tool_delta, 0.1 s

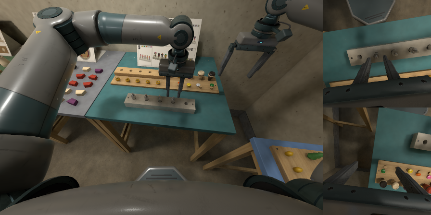R 352 321 439, -1 100 0, -99 -1 12, 128. L 56 382 364, 0 100 0, -99 0 13, 40. Base. Camera 470, 0 80 59, 100 0 0

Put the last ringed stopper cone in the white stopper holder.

R500500500 L451520470 B500500500
